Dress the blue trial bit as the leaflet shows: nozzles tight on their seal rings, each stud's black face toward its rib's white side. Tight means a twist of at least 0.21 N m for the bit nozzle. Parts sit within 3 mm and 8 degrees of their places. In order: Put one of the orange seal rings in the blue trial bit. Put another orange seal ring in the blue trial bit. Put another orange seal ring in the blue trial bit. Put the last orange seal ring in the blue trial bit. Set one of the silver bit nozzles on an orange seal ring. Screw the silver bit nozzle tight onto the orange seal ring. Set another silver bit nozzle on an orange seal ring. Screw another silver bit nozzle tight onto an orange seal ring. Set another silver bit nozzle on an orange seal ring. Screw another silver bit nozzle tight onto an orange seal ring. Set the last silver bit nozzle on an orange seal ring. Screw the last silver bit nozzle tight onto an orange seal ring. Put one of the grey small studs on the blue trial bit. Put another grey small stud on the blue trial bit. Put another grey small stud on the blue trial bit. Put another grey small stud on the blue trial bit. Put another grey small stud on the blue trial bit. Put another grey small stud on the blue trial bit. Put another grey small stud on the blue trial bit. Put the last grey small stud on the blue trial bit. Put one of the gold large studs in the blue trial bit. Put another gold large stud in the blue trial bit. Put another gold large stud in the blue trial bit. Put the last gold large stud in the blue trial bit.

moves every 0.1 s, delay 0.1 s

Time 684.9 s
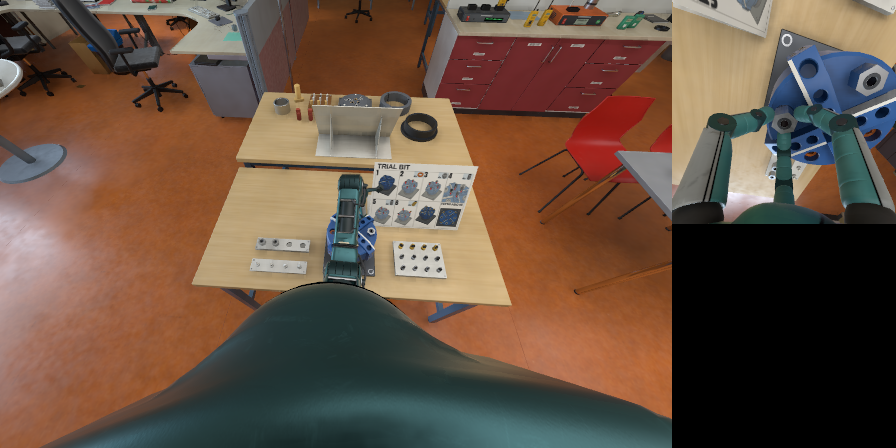C558 R519679377500600500470500405027t500479653i520511653m482510654e506632296

R500501500500504500500t500508496i487492494m513493493
R500500500500509500500t500510495i484491493m515492492
R500500500500515500500
R500500500500518500500i486492493
R500500500500519500500
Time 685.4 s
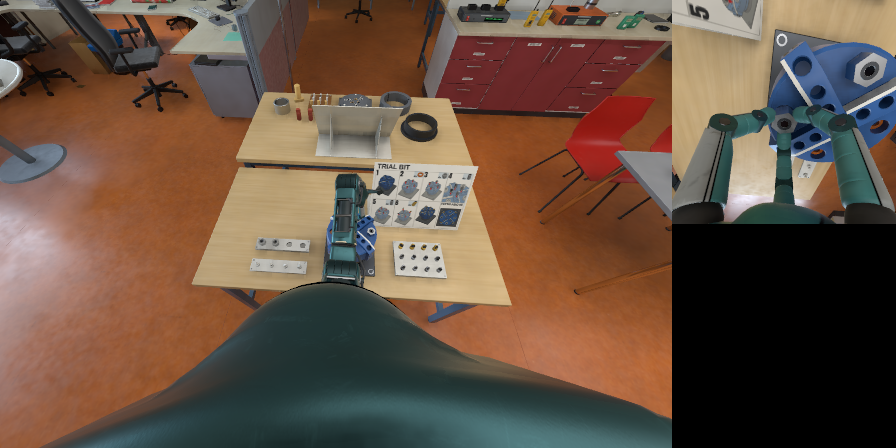C558 R519679377500600500453500412024t500480652i518511652m483510653e505632297

R500500500500519500500
R500500500500519500500
R500500500500519500500
R500500500500519500500
R500500500500520500500
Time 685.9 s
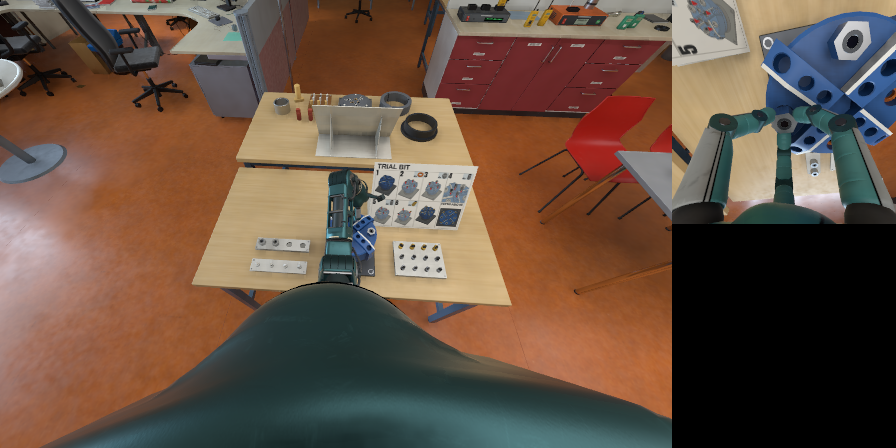C558 R519679378499600500426500433024t500480652i518510652m483510653e503630300

R500500500500520499500
R500500500500519499500
R500500500500519500500
R500500500500519500500
R500500500500519500500
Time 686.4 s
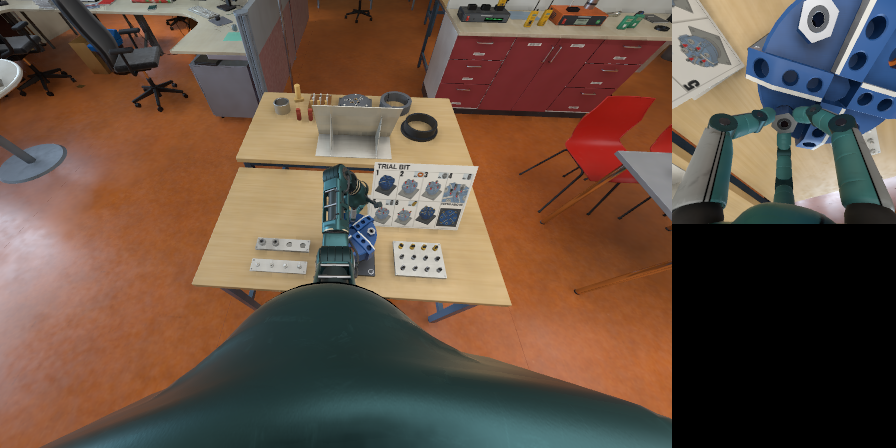C558 R519679378500600500408500462024t500480652i518510652m483510652e502626305

R500500500500519500500
R500500500500519500500
R500500500499519500500
R500501499499519500500
R500501499500519500500
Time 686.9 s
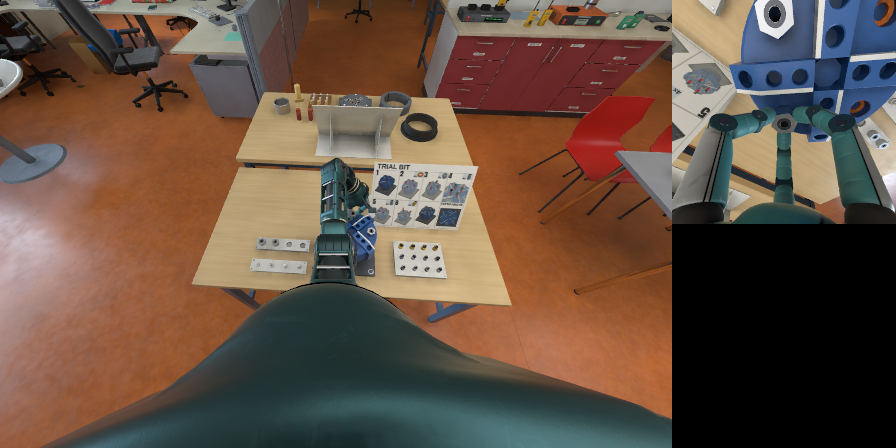C558 R519679378500600500400500495024t500480652i518510652m483510652e501621310

R500501499500519500500
R500501500500519500500t500511495i485491492m516491491
R500501500499519500500t500509496i487492494m514492493
R500501500500519500500
R500501500500519500500
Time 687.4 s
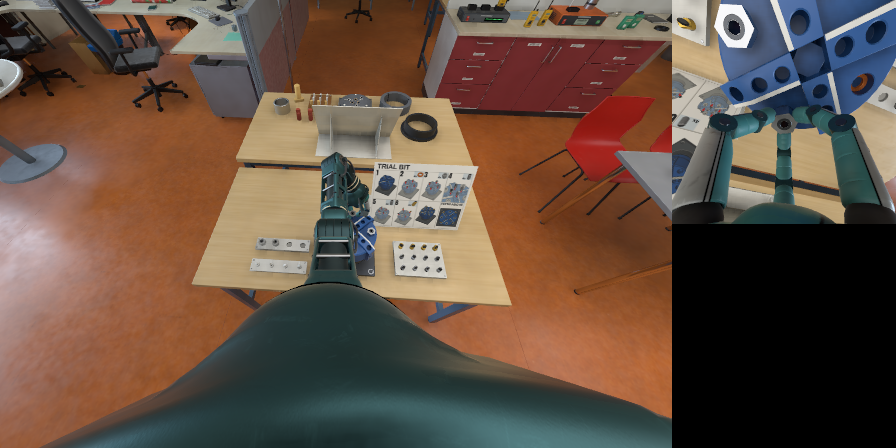C558 R519679378500600500404500529024t500480652i518510652m483510652e502613317

R499501500500518500500t500510495i486492493m515492492
R499501500500515501500t500512495i484491492m516491491
R500500500500512501500t500510495i486492493m515492492
R500500500500508500500t500512495i484491492m516491491
R499500500499505500500t500511495i485491493m516491492
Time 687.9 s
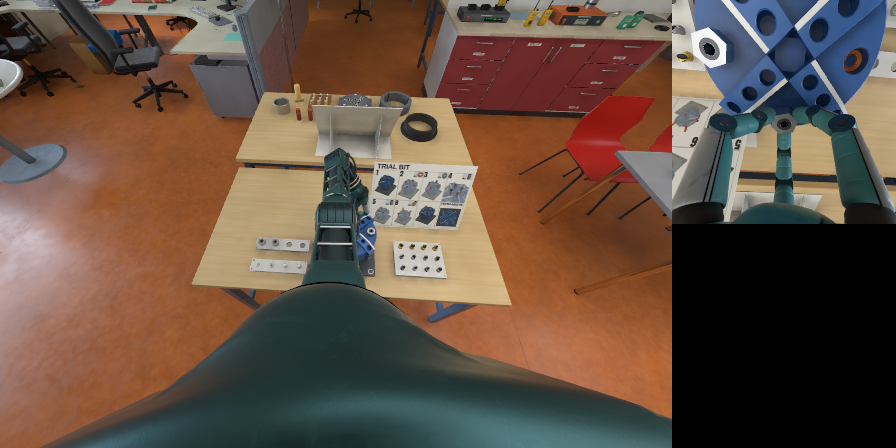C558 R519679378500600500414500551023t500480652i518510652m483510652e503606322

Rt500509496i487492494m514492493
R500500500500501500500t500511495i485491493m515491492
Rt500512494i483490491m517490490
Rt500509496i487492494m514492493
R499500500t500506498i492495497m508495496
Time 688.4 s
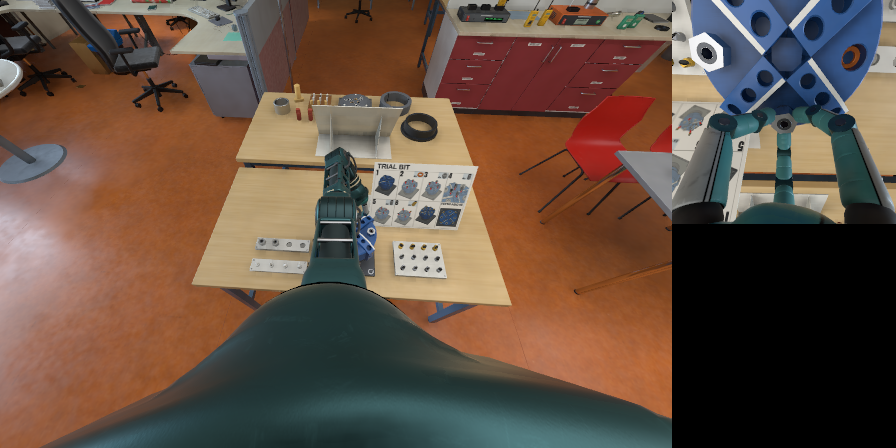C558 R519679378500600500415500553024t500480652i518510652m483510652e503604323

R499499500t500501500i499499500m502499500
R499498500500498500500t500499500i501500500m499500500
R499496500500493500500i501501500m499501500
R499495499500488500500t500499499i502501499m499501499
R499496499500484500500t500498499m498501499
R499499499500481500500t500495500i504502500m495503500
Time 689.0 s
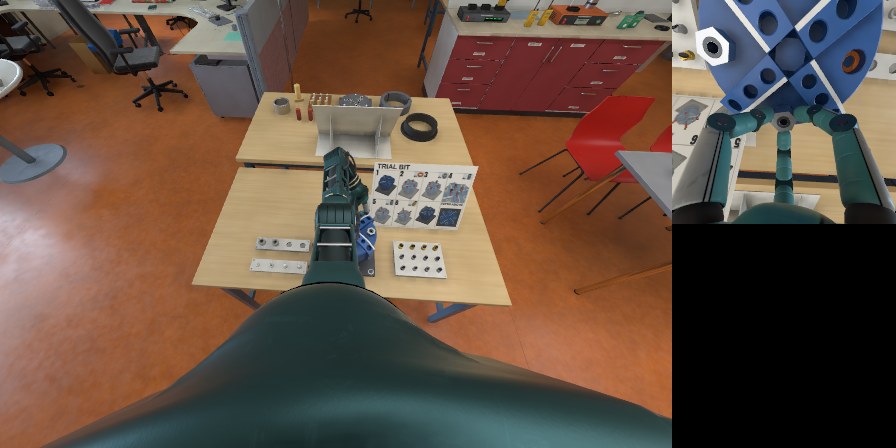C558 R519677377500600500410500543028t500477652i520512652m481511652e502610319

R500500500500480500500t500495500m495503500
R500500500500480500500
R500500501500480500500t500499501i502501500
R500501501500480500500
R500500500501480500500
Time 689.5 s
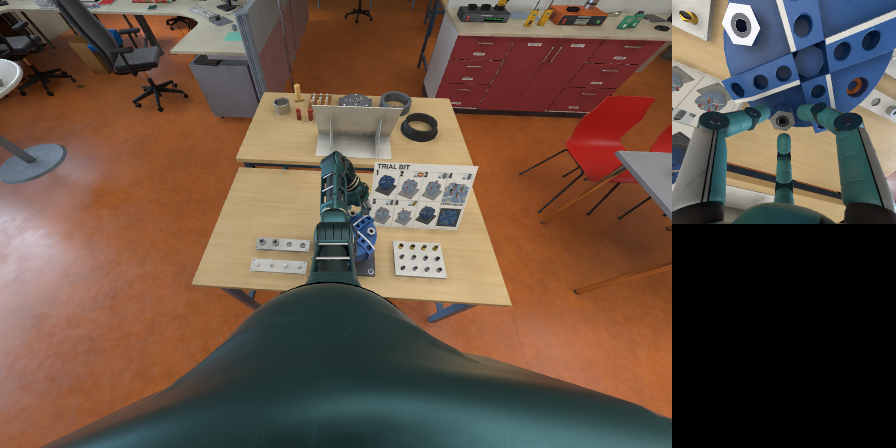C558 R519677378500600500400500509039t500472652i524514652m476514652e501618313

R500500500501481500500
R500500500500481500500
R500500500500480500500
R500500500500480500500
R500501500501480500500
